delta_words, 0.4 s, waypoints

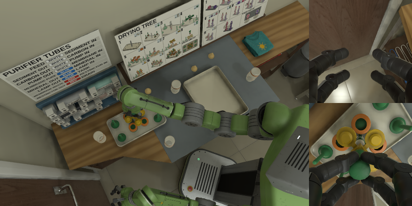R -117 1173 352, 1 100 0, 98 -1 -18, 1, tips 20 -9 144, 18 8 145, -18 7 144, -18 -9 145. L -196 1215 -80, -64 77 -7, -11 0 99, 32, tips 18 24 147, 18 -24 147, -18 -24 146, -18 24 146. Base. Camera 1397, 0 95 33, 100 1 0

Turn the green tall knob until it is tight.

R right 1 up 2 cw 51 close 1t498524487i500465476m500467479r500536476 L right 0 open 1t500500500i500500500m500500500r500500500 B500500500
